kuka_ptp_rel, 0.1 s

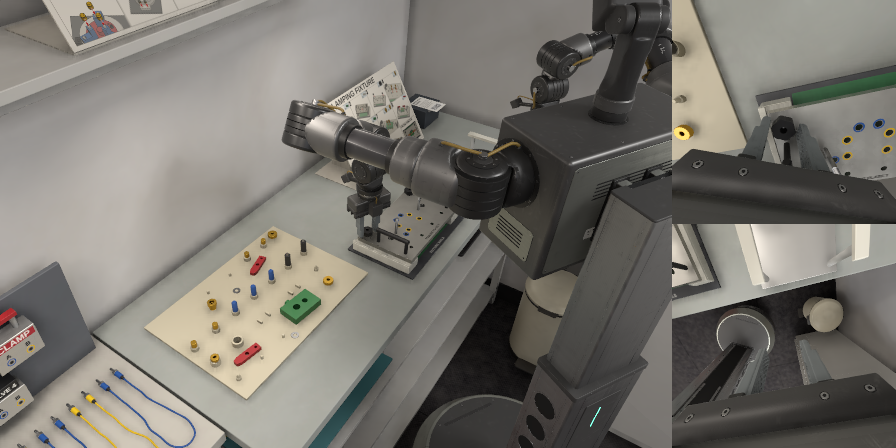R joints 109 37 -117 127 -69 3 -33, 428 -252 200, 0 0 -100, 50 -87 0, 44. L joints 92 34 -121 108 -61 -7 -13, 469 255 71, 0 0 -100, 8 -100 0, 37. Torso joints 853. Base. Camera -552 832 1043, 70 -33 -63, -43 -90 0

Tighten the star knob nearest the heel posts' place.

R: PTP_REL {A1 -0.27, A2 0.02, A3 -0.11, A4 -0.09, A5 0.10, A6 -0.30, A7 -0.13}
L: PTP_REL {A1 -0.44, A2 -0.08, A3 0.28, A4 -0.45, A5 -0.09, A6 -0.08, A7 11.67}
SET_torso({t1 2.0})
